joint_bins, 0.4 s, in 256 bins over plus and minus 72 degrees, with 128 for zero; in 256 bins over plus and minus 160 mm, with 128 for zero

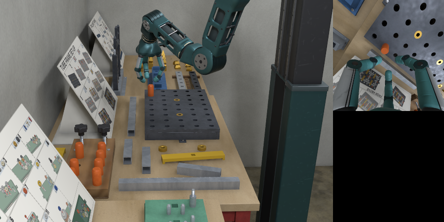R joints 44 11 106 -20 -82 -151, 350 -315 83, 1 -1 -100, -24 97 -1, 37, tips 0 -27 152, 23 13 152, -23 13 152. Torso joints 776. Base. Camera 348 1307 599, -4 -93 -37, -100 4 1

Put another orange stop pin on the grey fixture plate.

113 122 138 128 123 127 64 128 128 128 128 128 128 128 128 128 128 128 128 128
